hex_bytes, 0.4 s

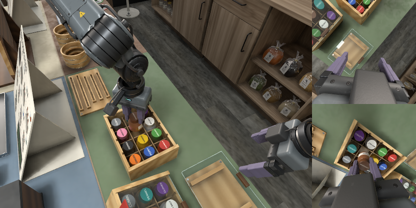R -58 492 358, 0 100 0, 95 0 -32, 33. L 246 447 215, -36 91 23, 54 0 84, 94. Base. Camera 1415, 1 77 64, 100 -1 0

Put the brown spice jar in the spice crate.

805801878800800800AF9800800800800800800000800800800
